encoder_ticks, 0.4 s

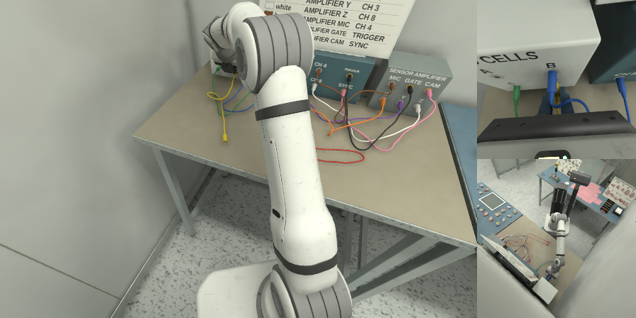R joints -7 35 77 -35 42 60, 790 2 51, 53 -32 -78, -53 -85 -1, 12. Torso joints 307. Base. Head -10 49. Camera 0 137 475, 64 -11 -76, -17 -98 0
1969,2441,2920,1653,2531,2725,12,307,0,0,2048,1934,2608

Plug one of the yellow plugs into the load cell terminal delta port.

1966,2433,2925,1657,2539,2723,22,307,0,0,2048,1934,2608
